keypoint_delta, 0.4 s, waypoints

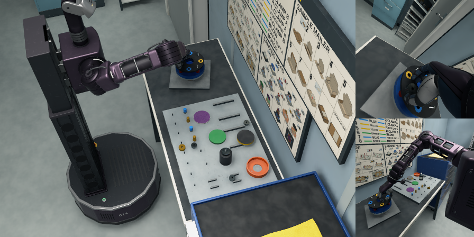R -84 1457 1498, 0 100 0, 12 0 99, 36, tips 13 15 104, 20 64 105, 5 64 105, -9 34 55, -18 33 50. Base. Camera 1577, -5 78 62, 100 7 0

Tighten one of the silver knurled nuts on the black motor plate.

R502500496500500495497500504t500500500i500499500m500500500l500500499 B500500500
